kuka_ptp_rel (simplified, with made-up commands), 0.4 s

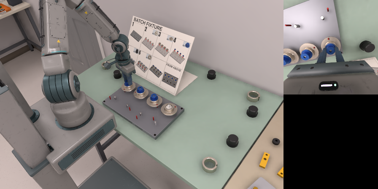R joints -50 39 -50 137 65 32 136, 397 41 70, 0 0 -100, 16 99 0, 28. Torso joints 612. Base. Camera -169 -729 850, 47 56 -68, 68 -72 -12

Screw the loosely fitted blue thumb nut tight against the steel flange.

PTP_REL {A1 -0.28, A2 0.15, A3 -0.20, A4 -0.11, A5 -0.22, A6 0.21, A7 0.90}
GRIP(40.8)
